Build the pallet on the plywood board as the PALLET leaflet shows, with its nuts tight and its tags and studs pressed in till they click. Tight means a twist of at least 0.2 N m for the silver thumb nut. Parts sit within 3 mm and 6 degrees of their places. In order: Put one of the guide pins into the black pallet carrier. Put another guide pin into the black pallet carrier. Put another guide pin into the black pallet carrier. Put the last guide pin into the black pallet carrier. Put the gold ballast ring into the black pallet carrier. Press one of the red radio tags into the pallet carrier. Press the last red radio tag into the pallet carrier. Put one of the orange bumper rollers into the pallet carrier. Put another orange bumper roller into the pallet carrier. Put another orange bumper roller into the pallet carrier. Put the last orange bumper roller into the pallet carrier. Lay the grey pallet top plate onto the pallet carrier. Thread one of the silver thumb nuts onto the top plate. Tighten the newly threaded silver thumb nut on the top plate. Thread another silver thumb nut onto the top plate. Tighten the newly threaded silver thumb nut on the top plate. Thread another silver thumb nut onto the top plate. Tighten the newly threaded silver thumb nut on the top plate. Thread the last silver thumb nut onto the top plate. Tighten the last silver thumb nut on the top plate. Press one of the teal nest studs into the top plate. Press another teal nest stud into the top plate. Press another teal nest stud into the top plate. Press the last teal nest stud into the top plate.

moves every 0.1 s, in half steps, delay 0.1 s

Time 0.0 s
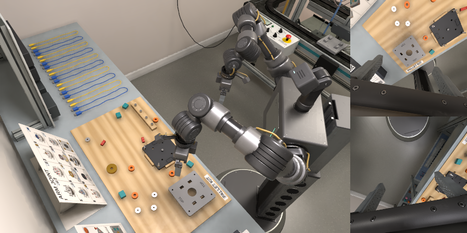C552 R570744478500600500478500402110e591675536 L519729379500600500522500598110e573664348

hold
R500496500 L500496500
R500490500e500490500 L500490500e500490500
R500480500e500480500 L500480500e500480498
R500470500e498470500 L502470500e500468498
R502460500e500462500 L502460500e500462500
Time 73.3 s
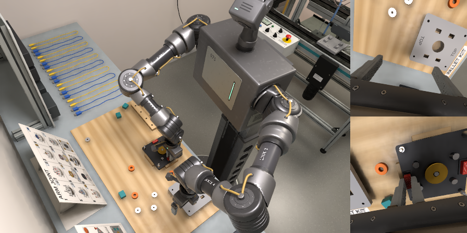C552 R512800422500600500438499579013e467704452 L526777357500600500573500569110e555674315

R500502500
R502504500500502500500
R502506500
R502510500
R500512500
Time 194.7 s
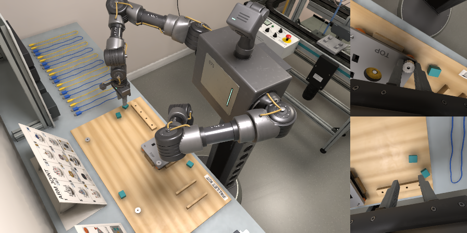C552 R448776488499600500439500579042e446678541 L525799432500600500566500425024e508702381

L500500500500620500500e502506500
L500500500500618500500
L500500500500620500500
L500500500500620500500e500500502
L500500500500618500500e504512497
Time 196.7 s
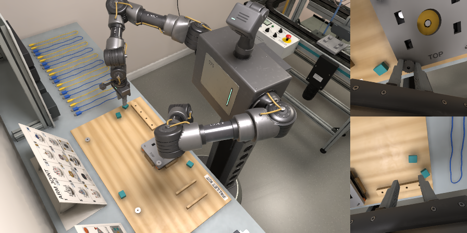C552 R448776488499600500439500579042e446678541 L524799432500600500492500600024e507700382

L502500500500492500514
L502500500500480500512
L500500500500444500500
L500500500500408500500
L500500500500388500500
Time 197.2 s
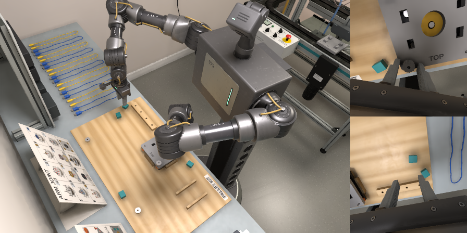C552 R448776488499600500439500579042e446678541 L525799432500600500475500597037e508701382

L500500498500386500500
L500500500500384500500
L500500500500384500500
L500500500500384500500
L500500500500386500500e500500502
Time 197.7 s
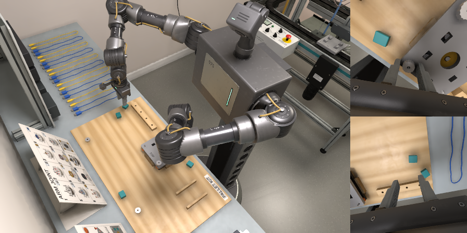C552 R448776488499600500439500579042e446678541 L525799432500600500402500521036e509707379

L500500500500384500500e497490508
L500498500500384502500
L502498500500384500500
L502500500500384500500
L500500500500384500500e495486509
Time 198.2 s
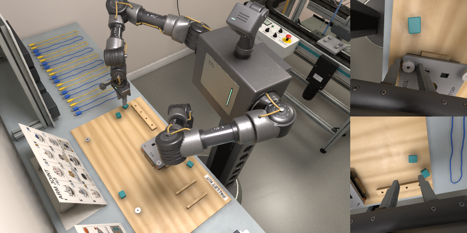C552 R448776488499600500439500579042e446678542 L525799433500600500431500428036e509708379

L500500500500384500500
L500500500500386500500
L500500500500384500500e503510493
L500500500500384500500e500502502
L500500498500384500500e495484509
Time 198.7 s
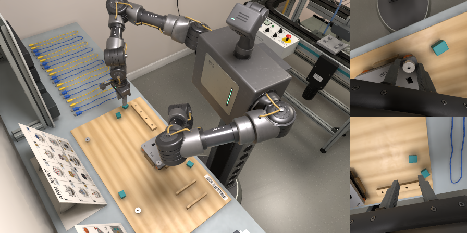C552 R448776488499600500439500579042e446678542 L524799433500600500525500403036e509707379

L502500500500384500500
L500498500500384500500
L500500500500386500500
L500500500500390500464e500502500
L502500498500422500500
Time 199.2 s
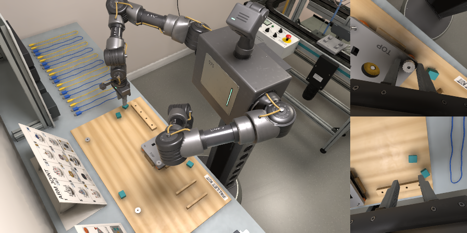C552 R448776488499600500439500579042e446678542 L525799433500600500595500470036e509707379

hold
L500500500500530500500
L500500500500580500500e495482509
L500500500500608500500
L500500500500614500500
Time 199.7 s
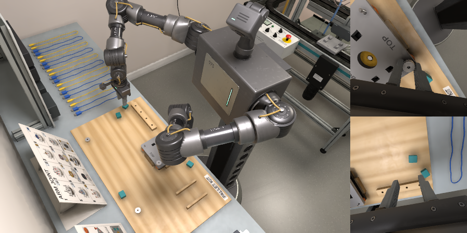C552 R448776488499600500439500579042e446678542 L525799432500600500595500469025e509705379

L500500500498614500500
L502500500498612500500
L502500500498612500500
L502500500500614500500e502504498
L502500500500614498500
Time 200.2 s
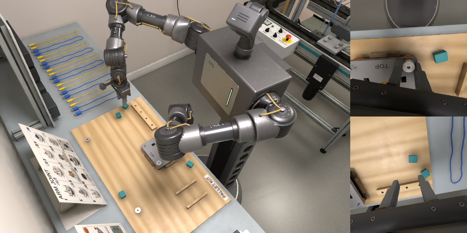C552 R448776488499600500439500579042e446678542 L524799432500600500526500404025e508702381

L502500500498614500500
L502500500498614500500
L502500500498612500500e501510496
L502500500498612500500
L502500498500614500500
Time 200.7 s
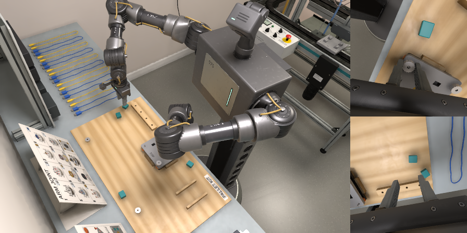C552 R448776488499600500439500579042e446678542 L525799433500600500426500432025e508703381

L500500498500614500500
L500500500498610500500
L500500500498590500500e502510498
L500500500500570500500
L500500500500556500500e503512492
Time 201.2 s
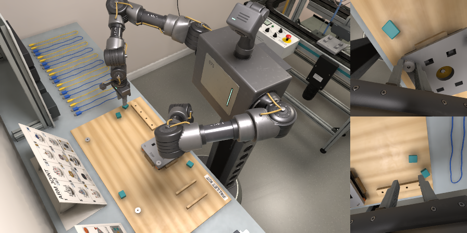C552 R448776488499600500439500579042e446678541 L525799433500600500401500515025e508703381

L500500500500554500500
L500500500500554500500
L500500500500556500500
L500500500500556500500
L500500500500556500500
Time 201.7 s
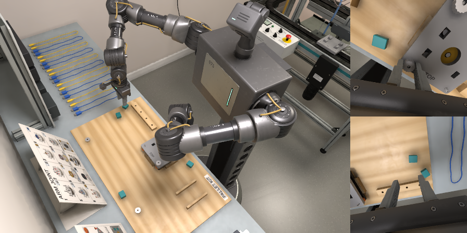C552 R448776488499600500439500579042e446678541 L525799432500600500418500558025e508702381

L498500500500554500500
L498500500500554500500e502506498
L498500500500554500500e505516491
L498500502500550500500
L498500502500534500500
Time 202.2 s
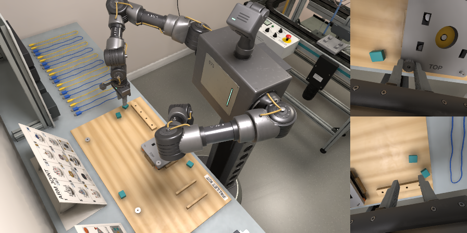C552 R448776488499600500439500579042e446678541 L525799432500600500453500588025e508703381

hold
hold
hold
L500500500500500500500
hold
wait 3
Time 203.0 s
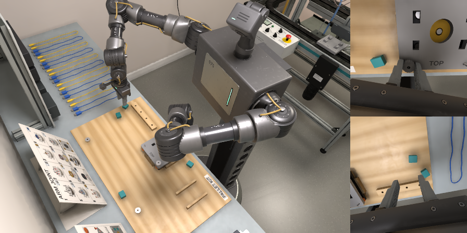C552 R448776488499600500439500579042e446678541 L525799432500600499462501592025e508703381

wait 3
L500500500500500500515
L500500500500500500511
hold
hold
L500496500
L500478498
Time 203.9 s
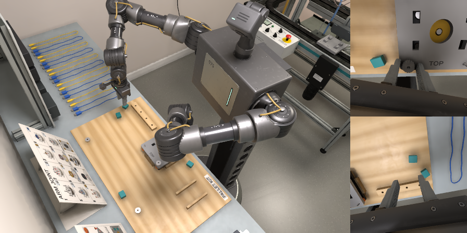C552 R448776488499600500439500579042e446678541 L524799432500600500462500592036e508703381

L495464491502496500500
L479466467502482502500
L466478444500470500503
L457488429500462500500
L455496426500460500500
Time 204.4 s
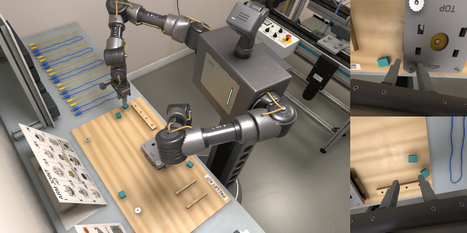C552 R448776489499600500439500579042e446678541 L521793426500600500452500588038e509697373

L455500426500460500500
L455500428500460500500
L455500430500462500500
L455500430500462500500
L455500428500460500500
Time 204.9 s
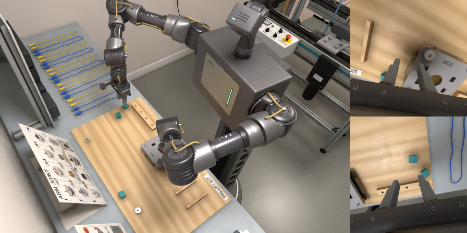C552 R448776488499600500439500579042e446678542 L508792406500600500423500563039e517694352

L455500428500460500503
L455500428500460500500
L455500430500462500500
L455500428500462502500
L455500428498460502500
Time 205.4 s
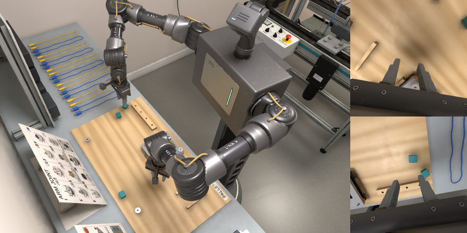C552 R448776488499600500439500579042e446678541 L497792388500600501406500533039e524693341

L455500428498460500500
L453500428500460500500
L455500428500462500500
L455502430500462500500
L458510431500462500500
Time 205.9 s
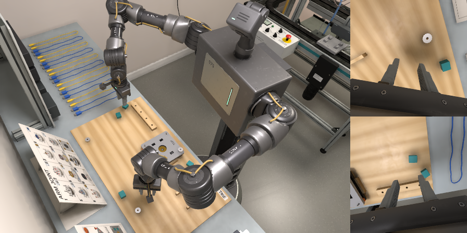C552 R448776488499600500439500579042e446678541 L485792369500600500400500499042e528694337

L463520439500466502503
L476534461498478502500
L489540483
L498528498
L500510502500500500500
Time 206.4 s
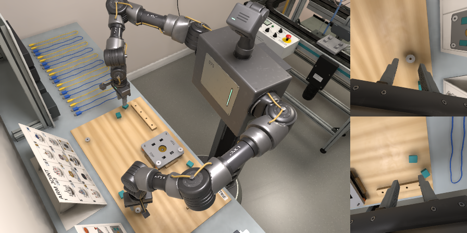C552 R448776488499600500439499579042e446678541 L479799359500600500402500479045e527699338

hold
hold
hold
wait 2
L500500500
L498504500500496500500
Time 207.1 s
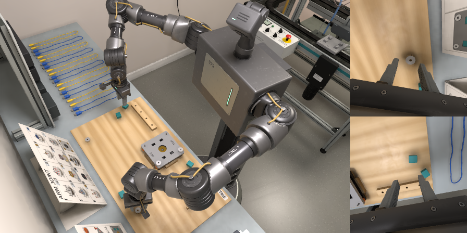C552 R448776488499600500439500579042e446678541 L479800359500600500402500479045e527699338

L496512501500490500500
L494526501500486500500
L492540501500486500500
L494544501
L498538500
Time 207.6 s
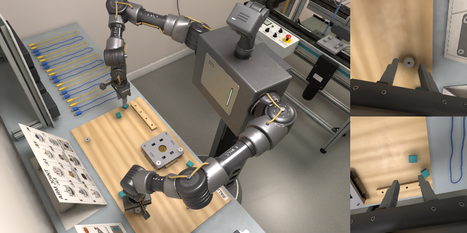C552 R448776488499600500439500579042e446678541 L477807359500600501405500470045e526705342

L500522500
L502508500
hold
L502500500498498500460
L500500500498498500460
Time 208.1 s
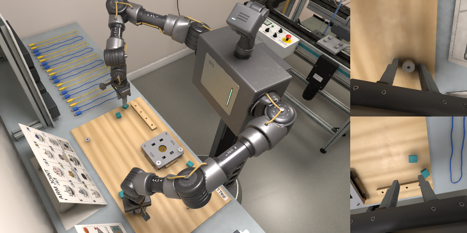C552 R448776488499600500439500579042e446678541 L477810359500600500405500469045e526707343

L500500500500500500460
L500498500500500500469
L500498500500500500500
hold
L500500500
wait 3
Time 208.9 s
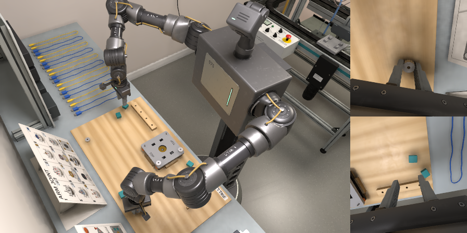C552 R448776488499600500439500579042e446678541 L477810359500600500405500469024e526707343

hold
hold
L502502500
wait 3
L500480500
L500458500500496500500
L500432500502486500500
L501420504502472500500
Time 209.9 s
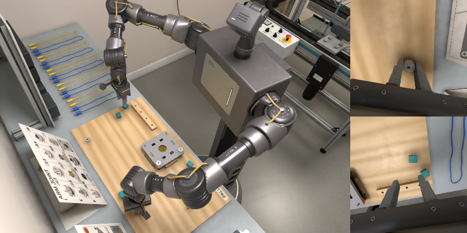C552 R448776488499600500439500579042e446678541 L477805359500600500406500467024e527702340

L501426522500464500500
L502446542500462500500
L502472568500462500500
L502490585500462498500
L504500594500462498500e468508545
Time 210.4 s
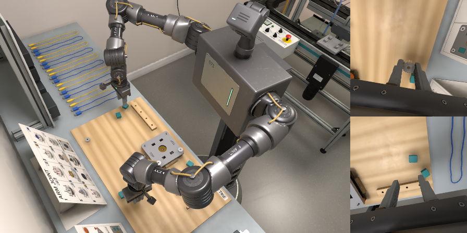C552 R448776488499600500439499579042e446678541 L478791367499600500418499442024e526697339

L504500596500462500500e465494550
L504500594500462500500e467496551
L504498594502460500500e466496556
L506498596502460500500e468496557
L504498596500462500500e469502563
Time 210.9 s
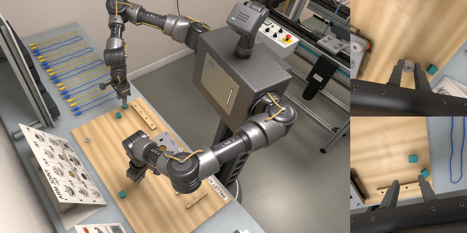C552 R448776488499600500439499579042e446678541 L478791393500600500446500416024e516697355

L504500594500462500500e469500567
L504500594500460500500e472498571
L504500594500460500500e478504568
L506500596500462500500e482514569
L506500594500462500500e481514578
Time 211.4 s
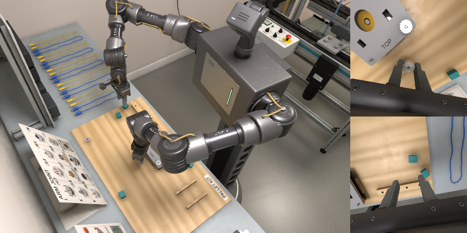C552 R448776488499600500439500579042e446678541 L479791415500600500474500403024e510697369

L503500591500462500500e482498581
L503512574500468502500e486502571
L502522552500478502500
L502522528
L501514508
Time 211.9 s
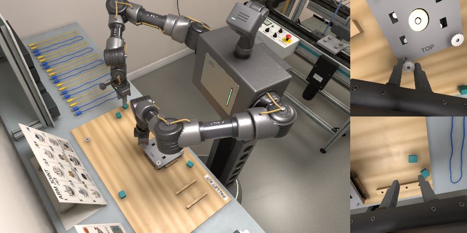C552 R448776489499600500439500579042e446678541 L480794436500600500504500400024e507701388

L500506498500500500500
hold
hold
hold
L500500502
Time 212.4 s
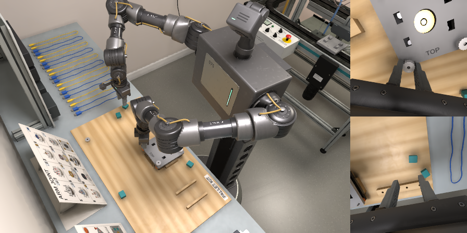C552 R448776488499600500439500579042e446678541 L480795436500600500504500400024e507701388

L500502502
L500504502
L500508500
L500512500
L500512500
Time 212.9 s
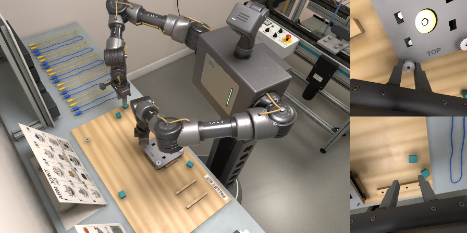C552 R448776488499600500439500579042e446678541 L480796437500600500504500400024e507702389

L500512500
hold
hold
hold
L500500500500544500500
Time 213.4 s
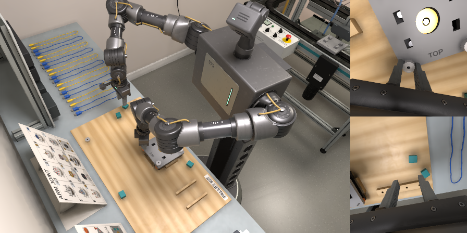C552 R448776488499600500439500579042e446678541 L480798437500600500504500400024e507704389

L500502500500590500500
L500502500500616500500e498482502
L500500500500618500500e500496500
L500500498500616500500e498498502
L500500498500616500500e498500502
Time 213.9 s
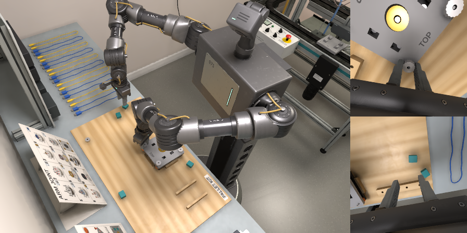C552 R448776488499600500439500579042e446678541 L480798437500600500430500429024e506700390

L500502498500616500500e500502500
L500502498500618500500e500500500
L500500498500618500500e500500500
L500500498500616500500
L500500498500618500500
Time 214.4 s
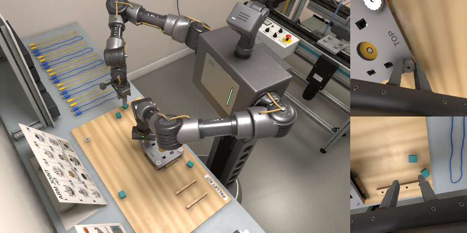C552 R448776488499600500439500579042e446678541 L480798437500600500403500523024e506700390

L500500498500610500500
L500500498500572500500
hold
hold
hold
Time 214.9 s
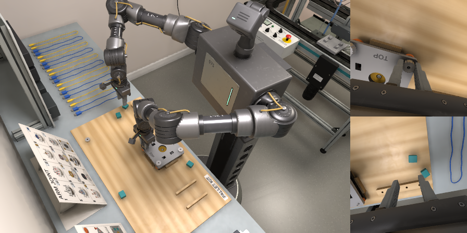C552 R448776489499600500439500579042e446678541 L480798437500600500435500576024e505695392

L498500500500494500515
L498500500500480500511
L498500500500446502500
L500502500500410500500
L502502500500390500500
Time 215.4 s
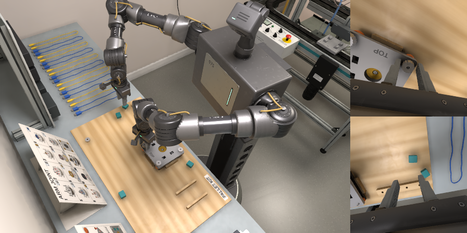C552 R448776488499600500439500579042e446678541 L479798437500600501413500549035e506698391

L502500500500386500500
L502500500500386500500
L500500500500388500500
L500500500500386500500
L500500500500388500500e504520497
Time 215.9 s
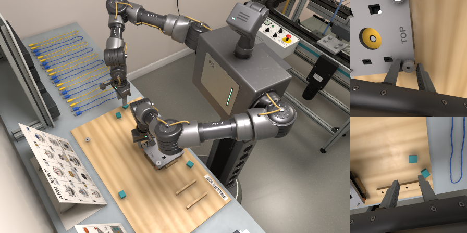C552 R448776488499600500439500579042e446678541 L480798437500600501412500453035e508706388

L500500500500388500500e502510500
L500500500500386500500e499502504
L500498500500386500500e500498500
L500500500500386500500e500500500
L500500500500388500500e500498500
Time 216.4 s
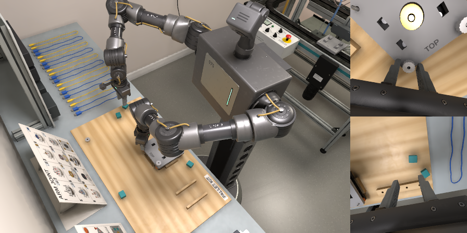C552 R448776488499600500439500579042e446678541 L480798437500600500492500400035e508707388

L502500500500386500500e500500500
L502498500500386500500e498496502
L502500500500388500500e500498500
L500500500500386500500e500502502
L500500500500388500500e500500502
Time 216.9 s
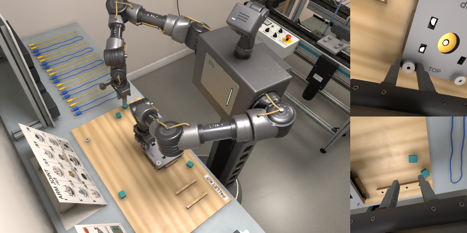C552 R448776488499600500439500579042e446678541 L480798437500600500579500439035e508707388

L500500500500386500500e502500498
L500498500500386500500e500498500
L500500500502386500500e500506500
L500500500500388500500e500502502
L502500500500388500500e500500500
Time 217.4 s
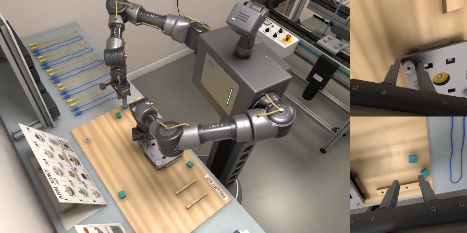C552 R448776488499600500439500579042e446678541 L480799437500600500594500534035e508708388

L502498500500392500465e500500500
L500498498500422500500
hold
L500502500502532500500
L500502500500586500500
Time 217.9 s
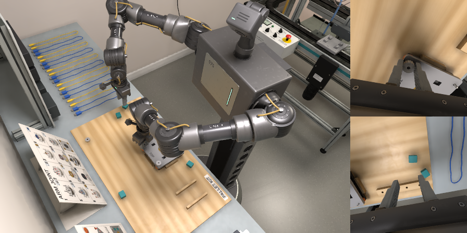C552 R448776488499600500439500579042e446678541 L480798437500600500565500576025e508708388

L500502500500614500500e491466509
L500502500500620500500
L500502500500618500500
L500502500500618500500e495482509
L500502500498620500500e499494506
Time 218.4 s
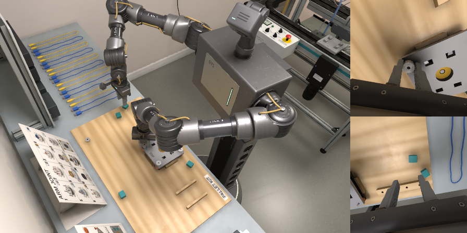C552 R448776488499600500439500579042e446678541 L480798437500600501597500477025e506700390

L500502500498618500500e501502504
R500500500 L500502500500618500500e502502498
L500502500500618500500e500502500
L500502500500620500500e500500500
L498502500500620500500e500502502
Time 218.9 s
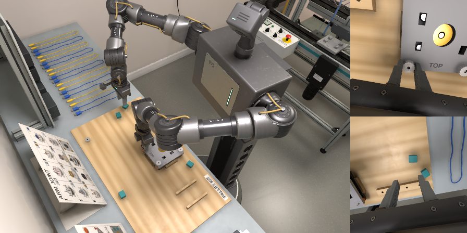C552 R448776488499600500439499579042e446678542 L480798437500600500529500404025e506700390

L498502500500618500500e500502502
L498502500500618500500e500500502
L498502500500620500500e502502498
L498502500500620500500e502506498
L498502500500618500500e500500502
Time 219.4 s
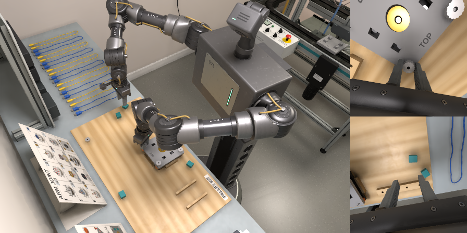C552 R448776488499600500439499579042e446678541 L480798437500600500440500420025e506700390

L498502502500620500500e502498500
L500502502500618500500e500504502
L500502502500618500500e502500498
L500502500500618500500e500498500
L500502502500620500500
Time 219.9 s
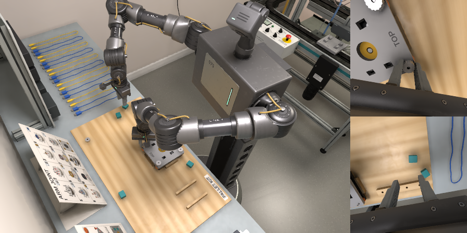C552 R448776488499600500439500579042e446678541 L480798437500600500402500522025e506700390

L500502502500620500500
L500502502500612500500
L500502500500572500500
L500500500500530500500
hold
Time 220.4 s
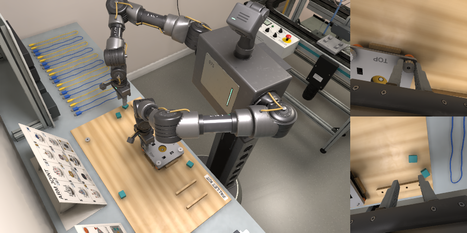C552 R448776488499600500439500579042e446678541 L480798437500600500443500582025e505694393

hold
L500500500500494500515
L500500500500480500511
L500500500500444500500
L500502500500408500500
L500500500500388500500
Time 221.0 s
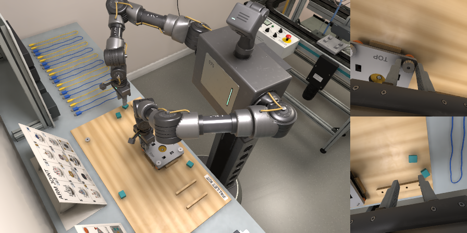C552 R448776488499600500439500579042e446678542 L480798437500600500424500565036e506697392

L502500500500386500500
L502500500500384500500
L500500500500384500500
L500500500500384500500
L500500500500386500500
